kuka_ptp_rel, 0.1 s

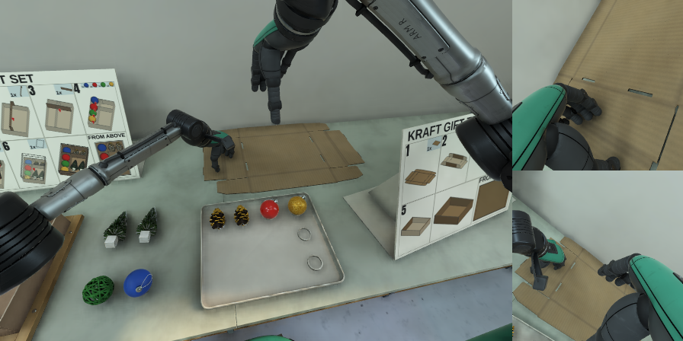R joints 89 44 -53 119 -117 105 -120, 480 -128 304, 0 0 -100, 100 0 0, 96, tips 15 -12 123, 21 106 124, 4 106 125, -13 107 122, -28 104 102. L joints 74 10 -73 58 59 -51 6, 641 -49 17, 1 0 -100, -76 65 0, 60, tips 18 -12 124, 21 -86 126, 5 -88 125, -12 -89 121, -28 -90 109. Torso joints 231. Base. Head -14 38. Camera 143 -21 483, 67 -19 -72, -24 -97 3

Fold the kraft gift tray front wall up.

L: PTP_REL {A1 -0.27, A2 1.23, A3 0.30, A4 1.00, A5 0.27, A6 -0.11, A7 -0.46}
L: GRIP(64.4)
L: SET_index({index_x 0.0, index_y -1.2, index_z 0.0})
